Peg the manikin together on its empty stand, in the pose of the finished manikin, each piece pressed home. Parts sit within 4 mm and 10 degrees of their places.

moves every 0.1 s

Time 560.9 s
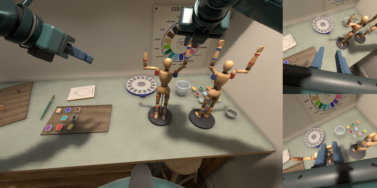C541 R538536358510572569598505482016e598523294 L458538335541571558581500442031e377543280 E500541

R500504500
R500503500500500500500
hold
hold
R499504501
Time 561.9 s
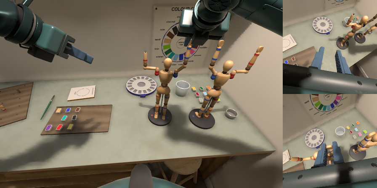C541 R538536358510570570598505481016e598524295 L458538335541571558581500442031e377543281 E500541

hold
R499509501
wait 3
R499507501
R499505501
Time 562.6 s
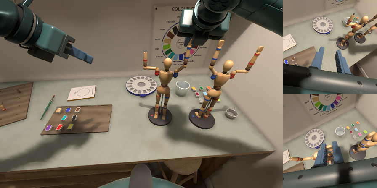C541 R538536358510570571598505481016e598524294 L458538335541571558581500442031e377543281 E500541

R499504501
R499502501
R500501500
R500500500
hold
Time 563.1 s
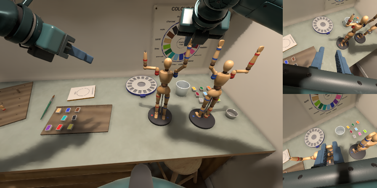C541 R538536358510571569598505482016e598524294 L458538335541571558581500442031e377543280 E500541

R500499500
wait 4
R500499500
R500498501
hold
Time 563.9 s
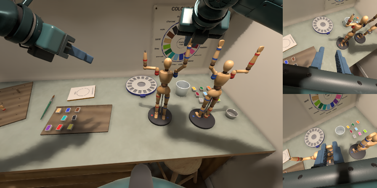C541 R538536358510572569598505482016e598523294 L458538335541571558581500442031e377543280 E500541

hold
hold
R500501500
R500503500500500500514
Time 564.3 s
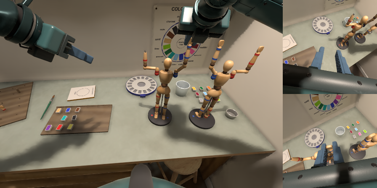C541 R538536358510571569598505481016e598523295 L458538335541571558581500442031e377543280 E500541

hold
hold
hold
hold
hold
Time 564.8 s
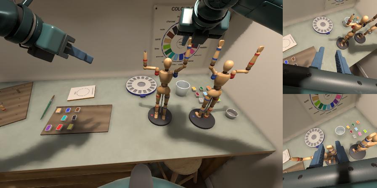C541 R538536358510571569598505481030e598524294 L458538335541571558581500442031e377543280 E500541

R499499492
R498498483
R498497478
R499497477500499500500e506494494
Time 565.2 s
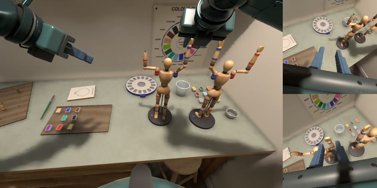C541 R537535351510571569598505482030e599523294 L458538335541571558581500442031e377543280 E500541

R504498475500497499500
R511500474499495499500
R519503475499493499500
R523504478499491499500
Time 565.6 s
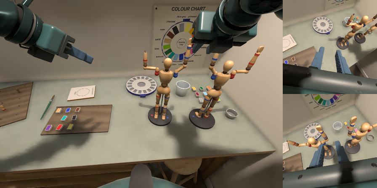C541 R541535342506571570599503488030e606523287 L458538335541571558581500442031e377543280 E500541

R524505480500491499500
R523504482500492498500
R520504483500492498500
R518505485499493499500
